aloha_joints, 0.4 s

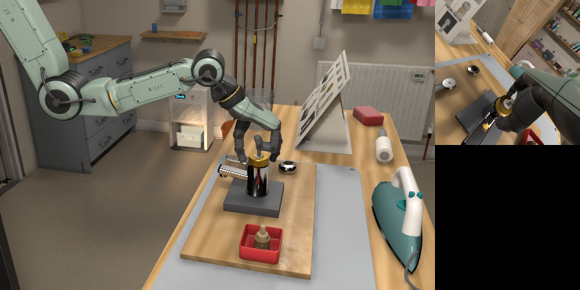R joints 7 16 93 4 -72 -7, 680 -43 147, 0 -1 -100, 100 -1 0, 36, tips 19 18 149, 20 94 150, 8 52 89, -13 48 79. Torso joints 841. Base. Camera 521 -963 607, 6 91 -42, 100 -6 0
[0.124, 0.271, 1.620, 0.065, -1.252, -0.122, 0.31, 0.019, 0.018, 0.149, 0.020, 0.094, 0.150, 0.008, 0.052, 0.089, -0.013, 0.048, 0.079, 0.841, 0.000, 0.000, 0.000]

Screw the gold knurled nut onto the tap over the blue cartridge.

[0.234, 0.360, 1.487, 0.428, -1.364, -0.733, 0.32, 0.019, 0.017, 0.149, 0.020, 0.094, 0.150, 0.008, 0.052, 0.089, -0.013, 0.048, 0.079, 0.841, 0.000, 0.000, 0.000]
